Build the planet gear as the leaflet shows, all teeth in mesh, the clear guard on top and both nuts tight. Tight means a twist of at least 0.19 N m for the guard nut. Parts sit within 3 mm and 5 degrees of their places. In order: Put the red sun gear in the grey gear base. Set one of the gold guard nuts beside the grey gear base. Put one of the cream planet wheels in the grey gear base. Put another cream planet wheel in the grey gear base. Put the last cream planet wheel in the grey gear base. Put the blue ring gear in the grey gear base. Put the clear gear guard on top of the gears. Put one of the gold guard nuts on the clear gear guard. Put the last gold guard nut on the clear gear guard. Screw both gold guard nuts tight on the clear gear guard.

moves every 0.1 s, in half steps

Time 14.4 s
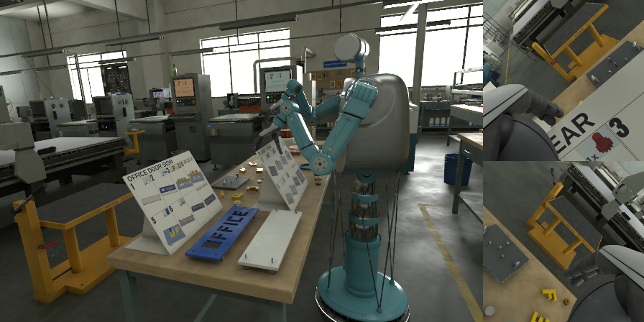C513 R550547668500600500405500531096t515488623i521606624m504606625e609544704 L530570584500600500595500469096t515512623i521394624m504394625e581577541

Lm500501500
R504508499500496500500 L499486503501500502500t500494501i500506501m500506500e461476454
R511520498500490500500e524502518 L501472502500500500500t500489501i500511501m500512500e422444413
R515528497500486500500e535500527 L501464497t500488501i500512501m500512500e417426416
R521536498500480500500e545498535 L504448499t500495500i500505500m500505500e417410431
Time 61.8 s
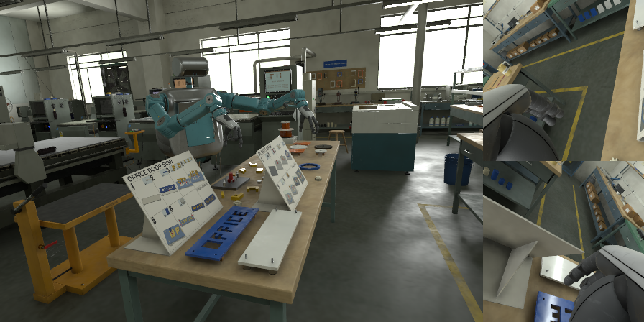C513 R489559578499600499569500428060t515496624i516597625m506543574e408538614 L591559655500600500454500589096t515512623i522395624m504394625e540528734

R501534498e507544501 L501534498e501544496
R501542498e508552499 L501544498e504554495
R501552498e507558501 L501552498e503558497
R502550501e506556499 L500550500e504556498
R500548500e504554498 L500548500502500501500e504554498
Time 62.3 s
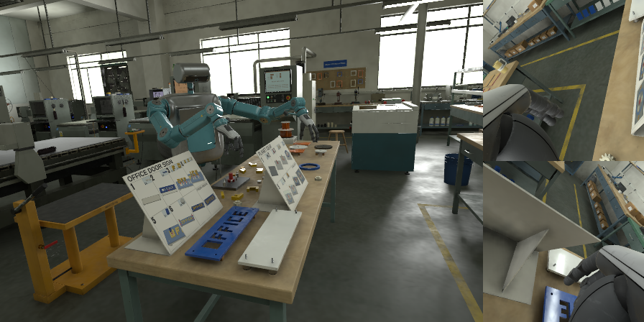C513 R489571578499600499569500428060t515496624i516597625m506543574e410552615 L591571655500600500454500589096t515512623i522395624m504394625e540542733

R500544500502500501500e505552497 L500544500e506552499
R500544500e507552495 L500544500e506554499
R500540500e505552494 L500540500e507552501
R500540500e505552494 L500540500e507552501
R501542498e505552494 L500542500e507554501
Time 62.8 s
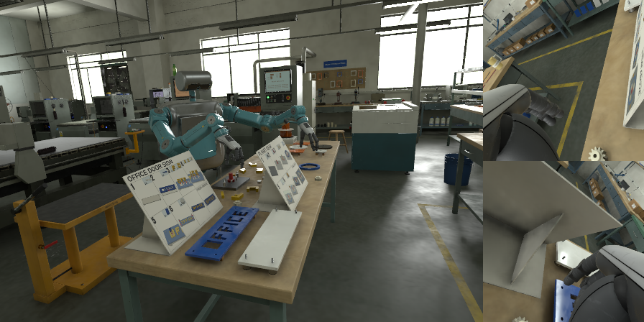C513 R489581578498600500569501428060t515496624i516597625m506543574e411566613 L591582655499600500454499589096t515512623i522395624m504394625e542556733

R501544498e505554494 L500544500e507554501
R500542500e505554494 L500542500e507554501
R500544500e504556495 L500544500e507554501
R500542500e505554494 L500542500e507554501
R500542500e505556494 L500542500e508554499
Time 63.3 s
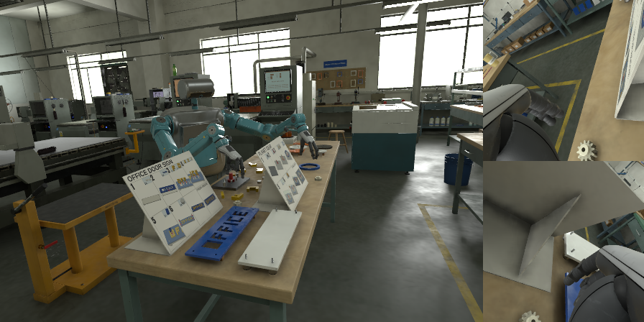C513 R489594577498600500569501428060t515496624i516597625m506543574e412581612 L591595655500600500454500589096t515512623i522395624m504394625e544571733

R500542500e507556495 L500544500e508556499
R499542502e507556495 L500542500e507556501
R499536502e508554493 L500534500e508552499
R500524500498500499500e511546493 L499522502498500499500e510546498
R500510500e510528498 Le506528499
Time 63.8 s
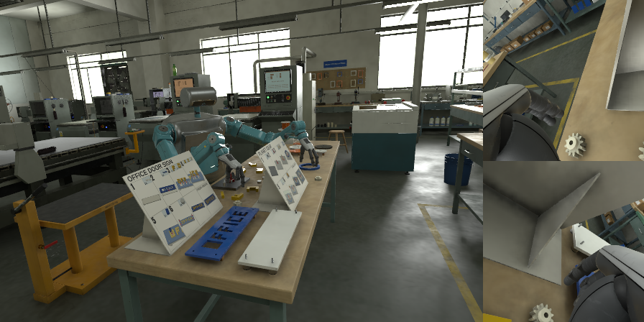C513 R489603578498600500569501428060t515496624i516597625m506543574e414595610 L591604655500600500454500589096t515512623i522395624m504394625e546585733

R500500503
hold
hold
hold
hold
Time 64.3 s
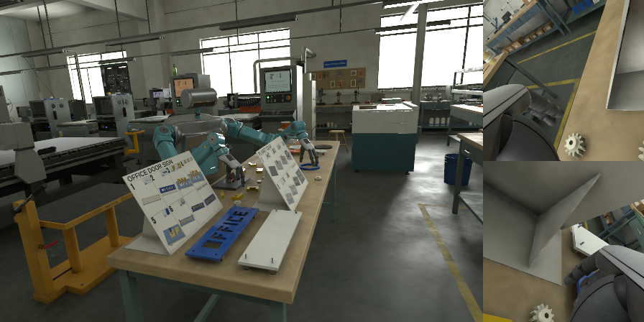C513 R489603578499600499569500428060t515496624i516597625m506543574e415596610 L591604655500600500454500589096t515512623i522395624m504394625e547586733

Li499499500m500501500
Li498499500m500515500
Li496500500m500541488
Li495500500m501554465
Lm502542453
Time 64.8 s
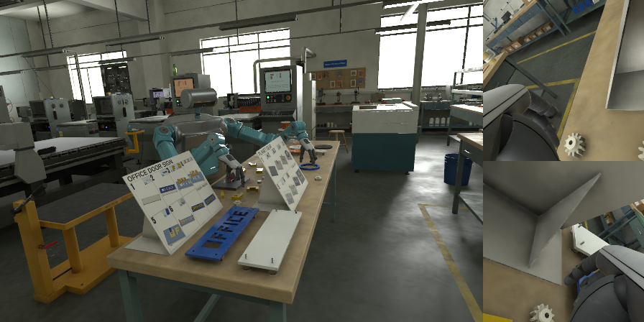C513 R489604578499600499569500428060t515496624i516597625m506543574e415596610 L591604655500600500454500589077t515512623i517395624m505446601e547586733

Lm502519464
hold
hold
hold
hold
R502518481500504500500 L513510490500492500500t500497501i500507502
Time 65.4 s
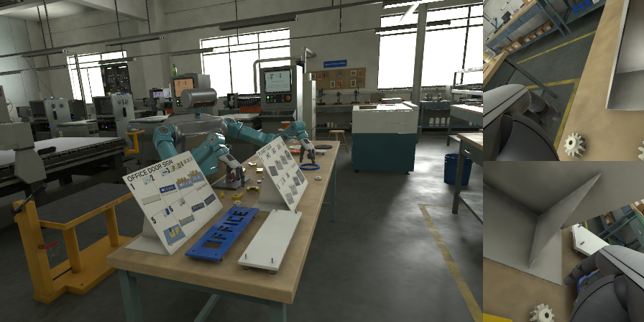C513 R489604578499600499569500428060t515496624i516597625m506543574e415596610 L591604655500600500454500589072t515512623i516395624m506457575e547586733

R505536463500508500500 L528522479500482500500t500496501
R504550454500508500500 L542536467500470500500t500496501
R504548460501508498500 L551540462500464500500t499495501i499502500
R502530476 L546536465500466500500i499503500m500500499
L534528471498474499500t500490502i500510502m500500497
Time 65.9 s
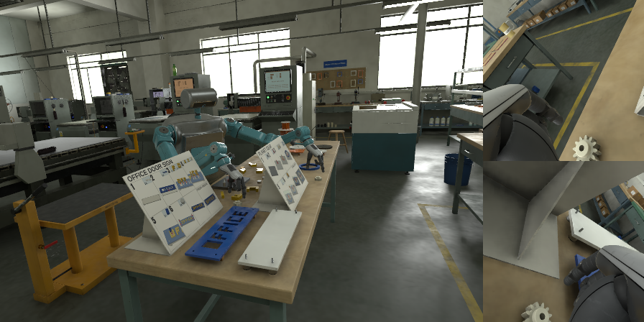C513 R490614569499600501564501423060t515496624i516597625m506543574e415597611 L602613648499600500433499574061t515506625i515403626m506457575e545584722

L518516484500486497500t500499500i500501500m500500499
R500500500 Lt500493501i500506501m500500499
Lt500489501i500510500m500500497
Lt500502499i500497499m500500501
R500502500t500502500i499496500 L500504500t500506498i500493498
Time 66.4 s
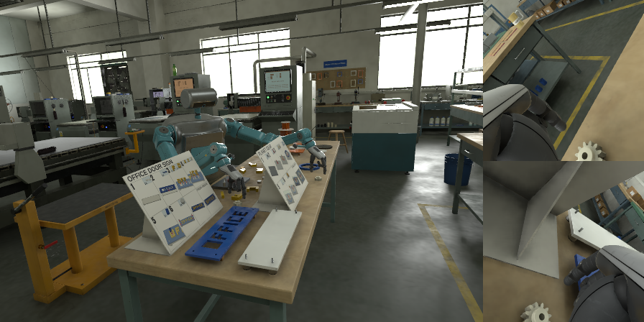C513 R490614568499600500564501423060t515496624i516597625m506543574e414598611 L604615646500600500429500570046t515496626i515413627m506457572e544583719

R500516497t500508500i499491500 L500518500t500501498i500498498
R501532496t500511500i500487500 L500534500500498500500t500491499i500509499
R501538496t500511500i500488500 L500540500t500488500i500512500
R501536498t500511500i500488500 L500536497t500488500i500514500
R500530500t500510500i500488500 L500528497t500488500i500513500
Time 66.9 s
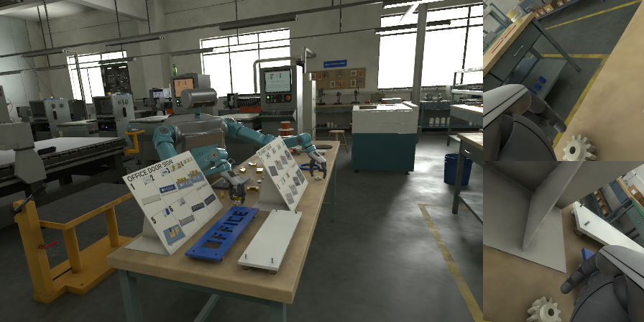C513 R491621568499600500564501423038t515509625i515581625m506543574e413600612 L604622646500600500428500569036t515489624i515420625m506457574e543586719

R500522500t500510500i500488500 L501520498t500490500i500511500
R500512500t500509500i500495500 L500510500t500491500i500504500
Rt500509500i500496500 L500504500t500501500
Rt501504499i501492499 Lt501495499i501508499m500500499
Rt501510497i502484496m500500497 Lt501485497i502519496m500500497
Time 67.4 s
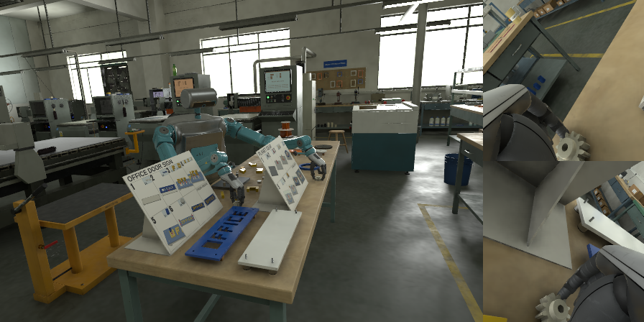C513 R490624568499600500564500423021t515521625i515570625m506543574e413601613 L604625645500600500428500569022t515480624i515430625m506457574e542586718

R502494501 Lt502475493i503526491
R502488501t501514497i502486497m500500497 Li503523492m500500497
R502488501t501515497m500500497 L500494500t502477494i504520493m500500497
R500492500t501516497i501486497m500500497 L500484500t502481495i503517495m500500497
R499474502t501515497m500500497 L500462500t501484496i502514496m500500497
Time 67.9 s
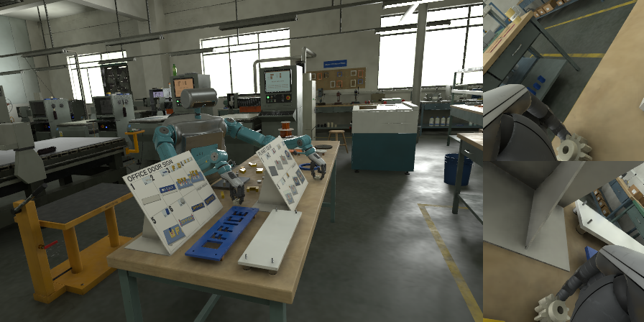C513 R491622568499600500564501423020t515521624i516567625m506544569e413601613 L604623645500600500428500569015t515476624i516436624m507456568e542586718

R495450506t501511498i501488497m500500497 L497442503t501487497i501512497m500500497
R485430521t501509499i502490498m500500497 L487426507t501490499i501510498m500500497
R473424537t501507499i502492498m500500497 L472422513500504500500t501493499i501508498m500500497
R466438542t500507499m500500497 L447438524500524500500t501495500i501506499m500499498
R467460540t500507499i500493498m500501498 L423460535502548501500t500496499i500504499
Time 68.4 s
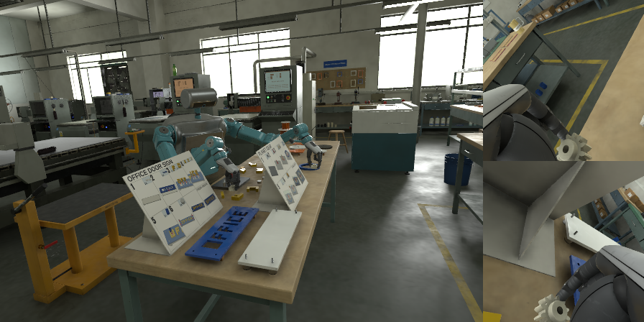C513 R486606574500600500564500423021t515520624i516567625m507544564e412598610 L598606648501600500433501574018t515478624i515434625m507456564e545584723

R480480525 L402480544500560503500t500497499i500502499m500499501
R492494509t501510499i501492498m500501499 L386492552500562503500t500498499m500500503
L379498554502564501500i501502500m500501504
Rt500509498 L378500553502564501500t500493499i501506499
Rt500507499 L377500544502566504500t500488498i501511498m500500501
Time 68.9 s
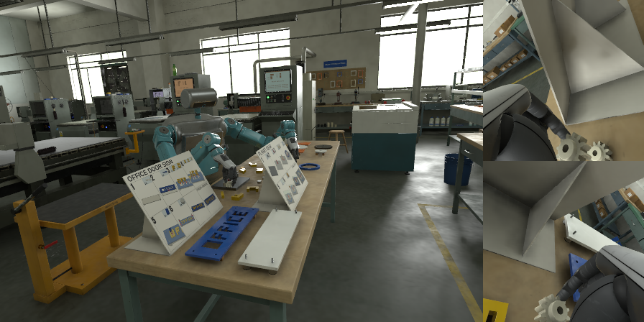C513 R483603578500600500564500423021t515520624i515567625m507545563e411599610 L568603660502600499482501598020t515479624i515432625m507456567e545592742

Ri501493498 L376502529502566504500t501484497i502515496m500499498
Rt501508499i501492498 L373502501500566503500t501486497i502514496m500500497
Rt501510498 L372504474500566503500t501488498i502512497m500500497
Rt501512498i501490498 L373504457502566504500t501490498i501511497m500499498
L375504451500564503500i501510497m500499498
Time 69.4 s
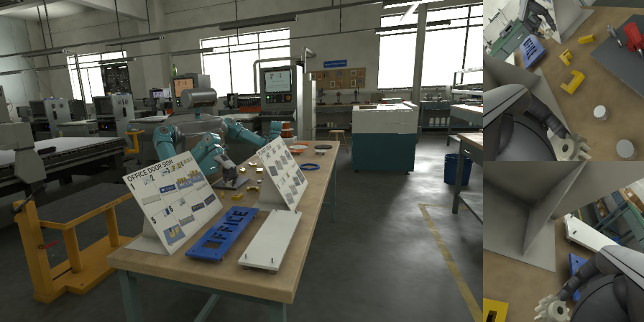C513 R483603578499600500564501423021t515520624i515567625m507545563e411599610 L535603659500600500541500591019t515478624i515433625m507456564e542596737

L377502452502562501500t501491499i501509498
Rt500509498 L377502452502562501500
Rt500507499i501491498 L377502452499562502500t501490498i501510498
Rt500506499i501492498 L377502452499562502500i501509498
Ri501493498 L378498453499562502500t501492498i501508498
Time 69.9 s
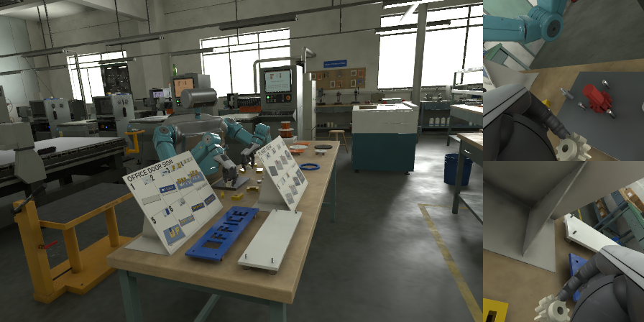C513 R483603578499600500564501423021t515520624i515567625m507545563e412599610 L502604645500600500584500554020t515479624i515433625m507455563e534596713

Rt500506499i501494498 L384500455500558500500t500493499i501507498e460468413
Rm500500501 L411514467500544500500e481462444
Rt501511498i502491498 L444528480499528502500t501492499i502509498e497470475
Rt501514497i502487497 L475542493499512502500t501488498i502511498e506490499
Rt501516497i502485496 L493544499t501487497i502512497e506506512
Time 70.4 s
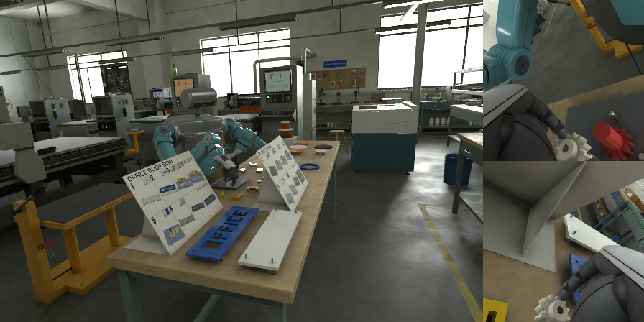C513 R483603578499600500564500423021t515521624i516567625m507545563e412599610 L482609637500600500598500521020t515479624i516433625m507455563e529589700

Rm500500499 L502530501t501488498e504510511
Rt501513497i502486496 Lt501489498i501511497
Rt501512498i502487497 L500502500t501490498i501510497
Rt501511498 L500500500t501491499i501509498
Ri501488497
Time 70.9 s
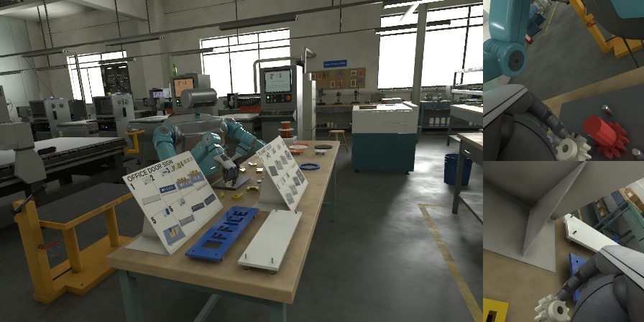C513 R483603578499600500564501423020t515521624i516566625m507545563e411599610 L482613637500600500598500522020t515479624i515433625m507455563e530590701

Rt501510498i501489497 L499502502500500503500t501490498
Rt501509499i501491498 L496504505499500504500
Rt501507499i501492498 L496506505499498504500t501492498i501508498
L497508503t501493499i501507498
Ri501493498 L500510500i501508498
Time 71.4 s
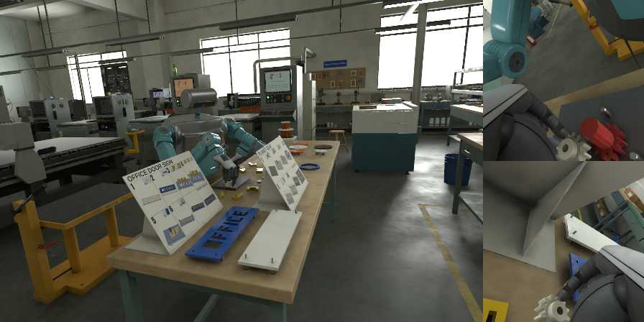C513 R483603578499600500564500423021t515520624i515566625m507545563e411599610 L481614638497600500597503523020t515479624i515433625m507455563e530592703

Rt500507499 L500512500t500490499i501510498
L500512500t500487497i501512497
Rt500511498i501491498 L500510500t500487498
Rt501513498i501489498 L500510500t501490498i502510497
Ri501489497 L501510498t501491499i502509498
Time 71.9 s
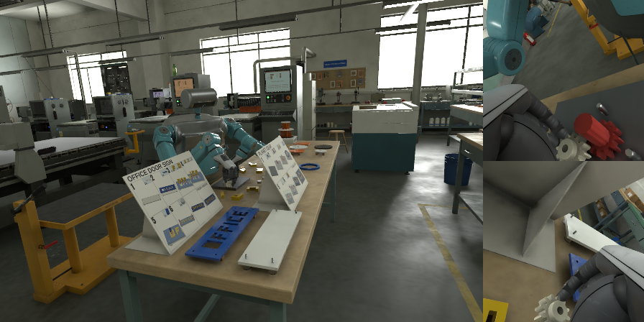C513 R483603578499600500564500423021t515520624i515567625m507545563e411599610 L481617638497600500597503523020t515479624i515433625m507455563e529593703

Rt501510498 L500510497t500492499i501508499
Rt500508499i501491498 L500510497i501509498
Rt500507499i501492498 L501512498i501509498
Rt500507499i501493498 L501510498t500494499i501506499
Rt500507499 L501508498t499495499i500505499m500500501
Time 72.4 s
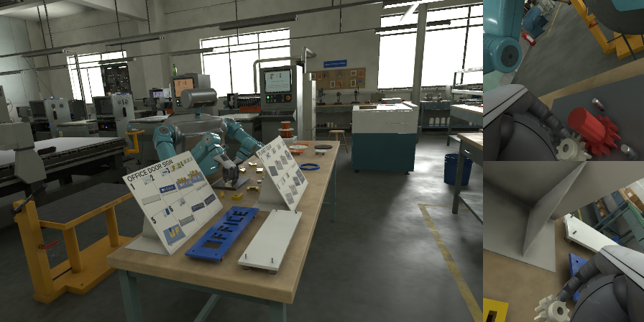C513 R483603578499600500564500423021t515520624i515567625m507545563e411599610 L481620638497600500597503523020t515479625i515433625m507455563e529594704

Lt499496499i500504499m500500502
Rt501510498i502491498 L500500500t499497499i500503499m500501503
Rt501511498 Lm500501504
hold
Rt500509499 Lt499497500
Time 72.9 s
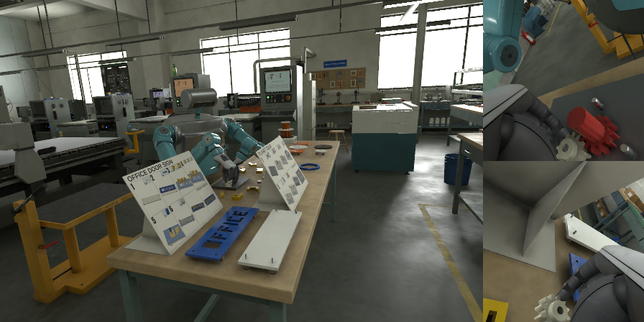C513 R483603578499600500564501423021t515521624i516567625m507545563e411599610 L481620638498600500597502523020t515479624i515432625m507456567e529594704

hold
hold
Rt501510498i501490497 Lt499498500i500502500
Rt501509498i501490498 Lt500499500i500501500
Lt500501500i500499500
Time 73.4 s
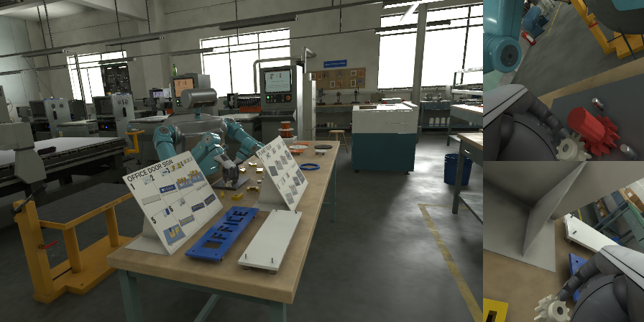C513 R483603578499600500564500423021t515520624i516566625m507545563e412599610 L481620638498600500597502523021t515480624i515431626m507456568e529594704

Rt501512498i501490498 Lt500502500i500498500
Rt501510498 Lt500503500i500498500
Rt501509499i501491498 Lt500503500i500497500
Rt501507499i501492498 Lt500508500i500491500m500500502
Ri501493498 Lt500514500i500486500m500500504
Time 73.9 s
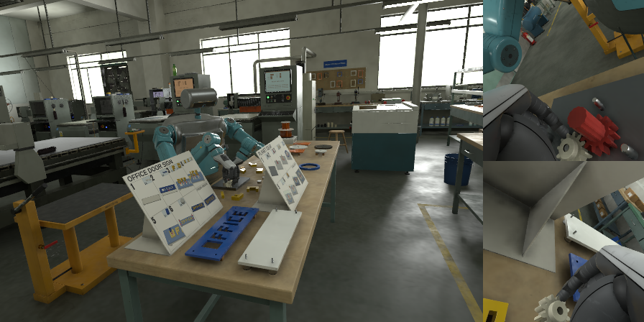C513 R483603578499600500564501423021t515520624i515567625m507545563e411599610 L481620638497600500597503523031t516486625i515424626m507456569e529594704

Rt501506499 Lt500521499i500483500m500500505
Rt500506499 Lt500520499i500483500
Rt500509498i501492498 Lt500511500i500487500m499500502
Rt500512498i501490498 Lt500502500m499500501
Rt501514498i502489497 L500498500t500497500m500500501
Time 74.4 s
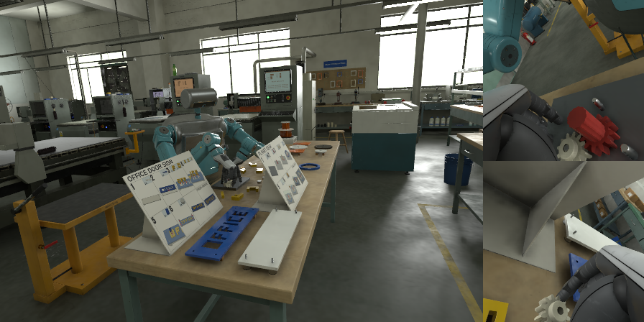C513 R483603578499600500564501423021t515520624i515567625m507545563e411599610 L481620638497600500597503523062t515506624i515402626m506456573e529594704

Ri502488497
Rt501510498i502489497 L500490500
Rt501508499i501490498 L500476500
Rt501507499i501491498 L500462500
Ri501492498 L503452503
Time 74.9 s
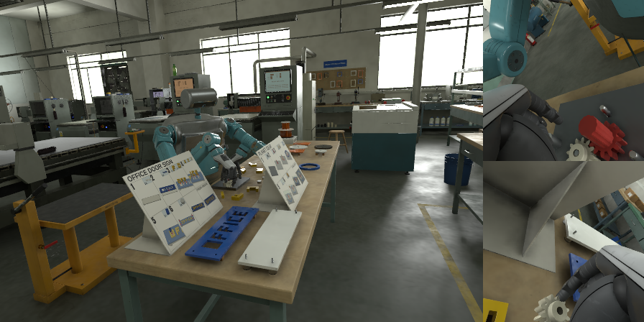C513 R483603578499600500564501423021t515520624i516566625m507545563e411599610 L481614638497600500597503523060t515504624i515402626m506456574e529592703

Rt500506499i500493498 L513450506500494500500
Ri500494498 L531456510500478500500
Rt500506499m500500501 L548470513500460500500
Rt500507499 L561488516500446500500
Rt501511498i502491498 L570502521502440501500
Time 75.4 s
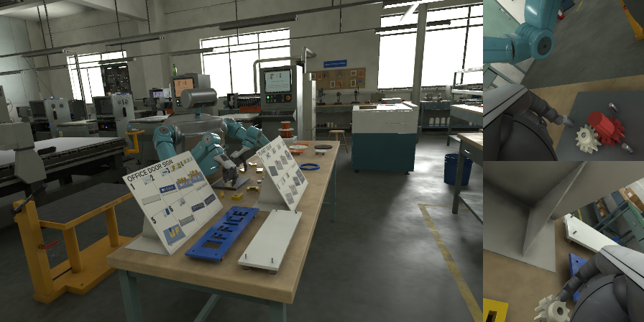C513 R483603578499600500564500423021t515520624i515566625m507545563e411599610 L493606641498600499585502552060t515504624i515402626m506456574e536590710

Rt501514497i502488497 L576510520500438503500
Rm500500499 L579510520500438500500
Ri502487497 L579510520500438500500
Rt501511498 L579508520500436500500
Ri502488497 L577508519502436501500
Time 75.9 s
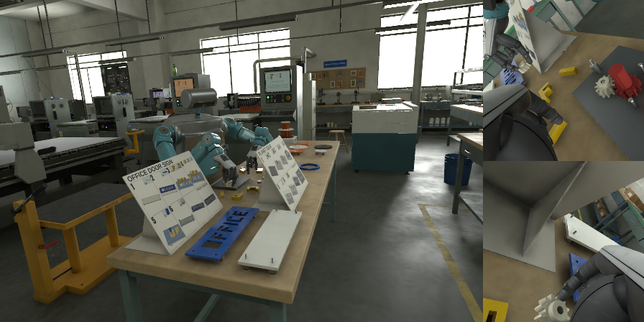C513 R483603578499600500564501423020t515521624i516566625m507545562e411599610 L514608647498600498542503591060t515504624i515402626m506456574e543592730

L576508518502438501500
Rt500509498i501490497 L577508519501438498500
Rt500509499 L576508520501438498500
L575506522500438500500
Rt501513498i501489497 L576508523502438501500
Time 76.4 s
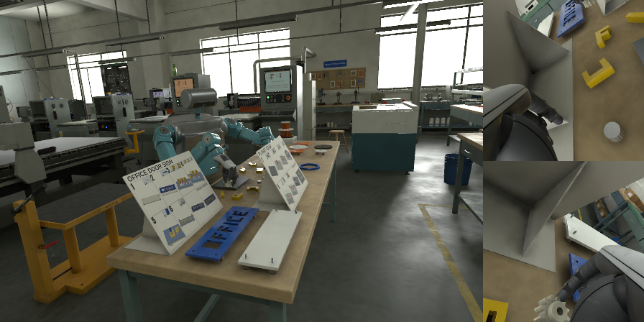C513 R483603578499600500564501423021t515520624i516566625m507545562e411599610 L534610653499600498486502599060t515504624i515402626m506456574e545591743

L580508521503436500500
Rt501512498 L579508520501436498500
Rt501511498 L579508520501438498500
L579508517501438498500
Ri502491498 L576508510503438500500
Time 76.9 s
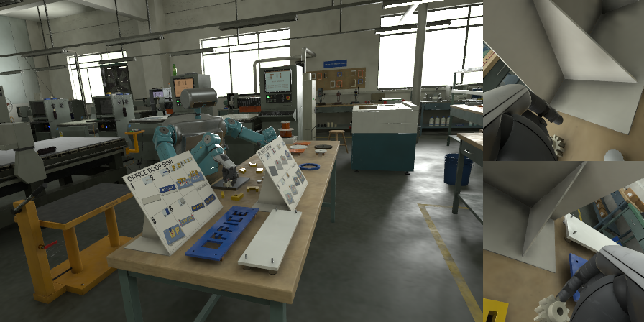C513 R483603578499600500564500423021t515520624i515566625m507545562e411599610 L556612659500600499433501575060t515504624i515402626m506456574e545591746

Rt501510498 L574508501503438500500
L571508488501438498500
L563508482501444498500
L549506481501456498500
Rt501511498i501489497 L531504484501472498500
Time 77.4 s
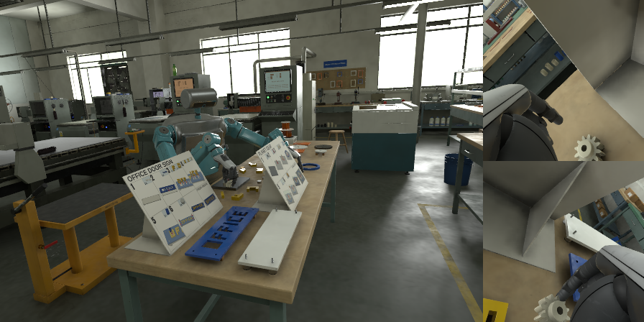C513 R483603577499600500564501423021t515520624i516566625m507545562e412599610 L572614656500600500406500534060t515504624i515402626m506456574e544592735

L513502490501488498500
hold
hold
L498498499500500500500
L500500500
R495500506500496500500 L500506500t500494500i500503499
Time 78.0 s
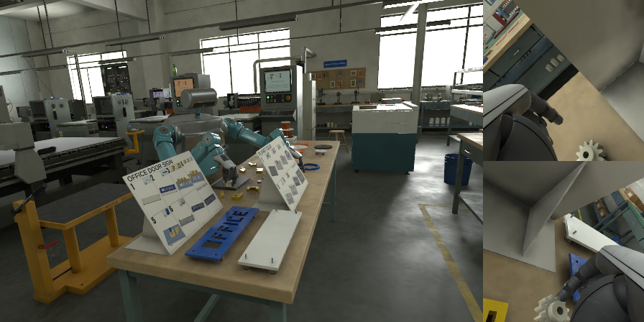C513 R483603578499600500564500423021t515520624i516566625m507545562e412599610 L573614655500600500405500531060t515504624i515402626m506456574e544591732

R483498517500484500500 L498524499t500488500i500508499
R465496531500468500500 L500538497t500487500i500510499e497510507
R445496548500452500500 L501540496t500487500i500512500
R433496561500442500500e425518494 L500534497t500488500i500513500
R426498563502438501500e403500483 L498524499t500489500i500513500
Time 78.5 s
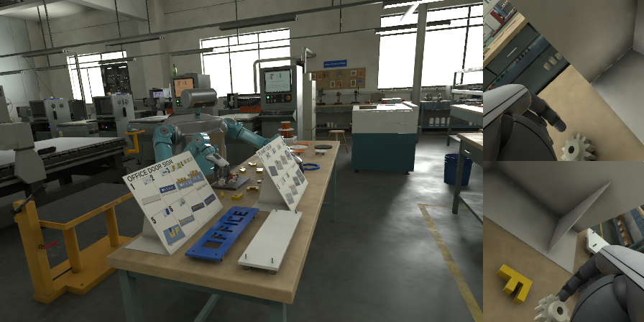C513 R472602587500600499585500448021t515520624i516566625m507545562e399603609 L573623655500600500405500531034t515486624i515418625m506456574e543594733

R429500559502442501500e400486481 L498516499t500491500i500512500
R445500548502454501500e426490489 Lt500502500i500501500
R465502534502470501500 L500504500t500494499i501508499m500500499
R485500516503486500500 Lt501483496i502518496m500500497
R495500506 Lt502474493i503525492
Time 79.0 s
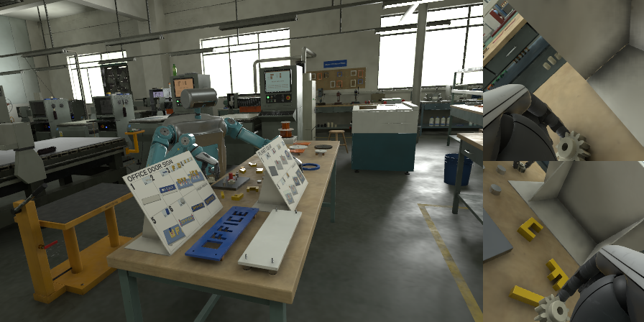C513 R460603597499600499598500480021t515520624i515566625m507545562e383602607 L573625654500600500405500531021t515478624i516430625m507456573e542595733

R499500502502498501500 Li503522493m500500497
R500500500 L500498500t502477494i503523493m500500497
L500490500m500500497
L498478499t501481494i502519494m500500497
L497458500t501484496i502515496m500500497
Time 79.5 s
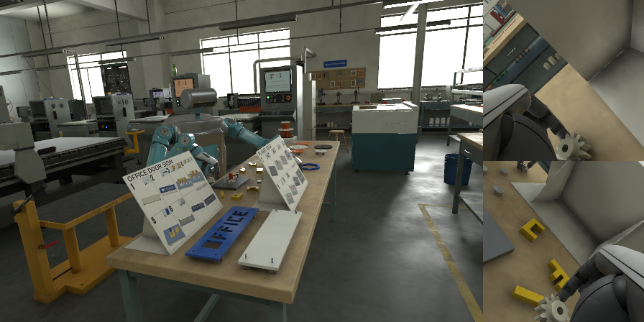C513 R460602598499600500598501482021t515520624i515566625m507545562e383602607 L573623654500600500405500531015t516475624i515434625m507456568e543594733

L489442501500504500500t501489497i502511497m500500497
L472432506500510500500t501492498i502507498m500500497
L444438512500522500500t500495499i501505499
L411456515500538500500m500499498
L388476505500550500500t500492499i501508498e502502517
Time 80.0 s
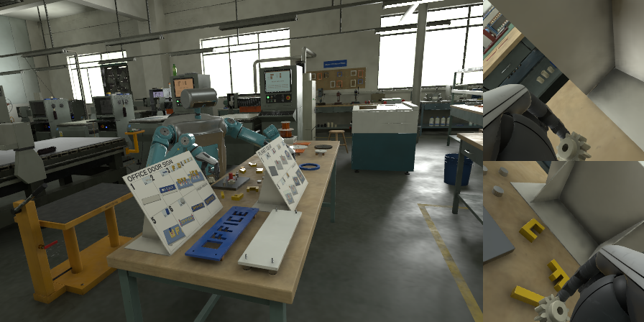C513 R460602598499600500598501482021t515520624i515566625m507545562e383602607 L561608656500600499411501546018t515476624i515432625m507456564e545591734

L380486480502556501500t501490498i501510497e498502490
L382488451502556501500i501510498
L393490429502554501500t501488498i501511498
L409492424500548503500t501487497i502512497
L431494439500536503500t501488498i502512497
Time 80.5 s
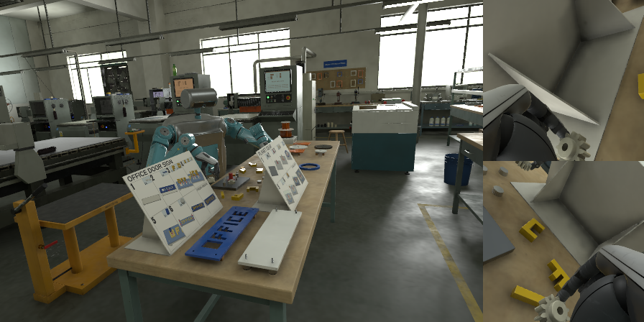C513 R460602598499600500598501481021t515520624i515566625m507545562e383602607 L533604643500600500443500582018t515477624i515431625m507455563e542591723

L455496461499524502500t501490498i502510497
L478498482499512502500i501509498
L494500495500504500500t501490498
Lt501488497i501511497
hold
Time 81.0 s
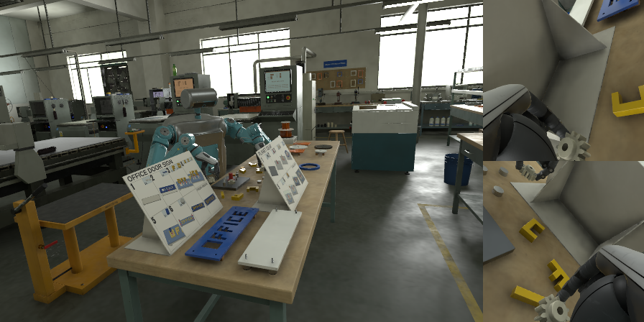C513 R460602598499600500598501481021t515520624i515566625m507545562e383602607 L527604638500600500453500588018t516477624i515431625m507455563e540591718

B498500503
Lt501487497i501513497 B489500515
L500500503t501486497i502514497 B476501532
Lt501485497 B465501547
Lt501486497 B458500556
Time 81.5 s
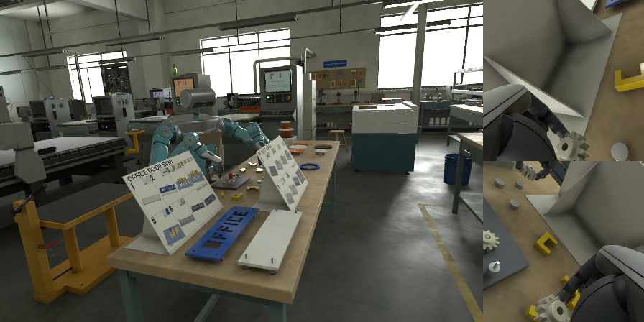C513 R465602609499600500600501490021t515520624i515566625m507545562e388602612 L528604655500600500445500584018t516476624i515431625m507455563e534591737

Lt501487497i501513496 B457500558
Lt501489498i501512497 B462500552
Lt501490498i501510497 B472500539
L502502496500500500500i502510498 B485500521
Lt501490498
